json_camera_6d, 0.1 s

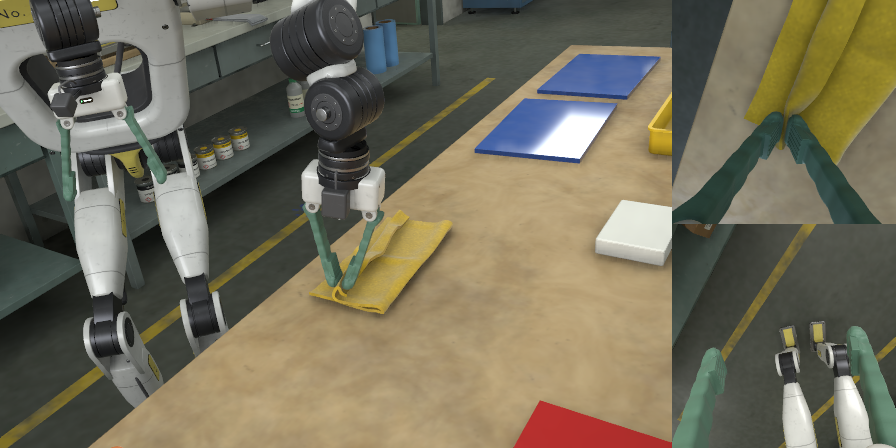R -340 -63 1044, 13 88 47, -98 20 -10, 124. L 9 71 930, -1 86 51, 96 15 -24, 4. Camera 1349, -13 -88 -47
{"right": {"position": [-0.340, -0.063, 1.044], "rotation": [0.180, 0.441, -0.879, -0.975, 0.198, -0.100], "gripper": 0.124}, "left": {"position": [0.009, 0.071, 0.930], "rotation": [0.283, -0.483, 0.828, 0.959, 0.148, -0.241], "gripper": 0.004}}

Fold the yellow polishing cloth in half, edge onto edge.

{"right": {"position": [-0.340, -0.063, 1.044], "rotation": [0.180, 0.441, -0.879, -0.975, 0.198, -0.100], "gripper": 0.124}, "left": {"position": [0.008, 0.070, 0.930], "rotation": [0.284, -0.484, 0.828, 0.959, 0.148, -0.242], "gripper": 0.044}}
